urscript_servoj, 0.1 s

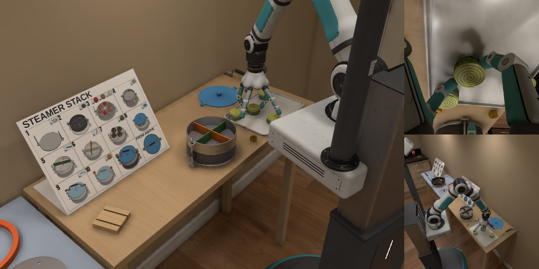R joints 6 37 113 4 35 -164, 515 -36 915, -9 5 -99, -90 42 10, 158, tips 0 -119 127, 31 -10 148, 69 95 129, -69 95 129, -31 -9 148. Torso joints 774. Base. Camera -522 874 1763, 68 -44 -58, -55 -83 -2
servoj([0.1018, 0.6506, 1.9728, 0.0657, 0.6147, -2.8638])
rq_move(0)
set_thumb([0.000, -0.119, 0.127])
set_index([0.031, -0.010, 0.148])
set_middle([0.069, 0.095, 0.129])
set_ring([-0.069, 0.095, 0.129])
set_little([-0.031, -0.009, 0.148])
set_torso([0.774])
set_base([0.000, 0.000, 0.0000])

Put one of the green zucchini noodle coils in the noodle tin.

set_index([0.021, -0.007, 0.145])
set_little([-0.021, -0.008, 0.146])
set_base([0.000, 0.000, 0.0001])
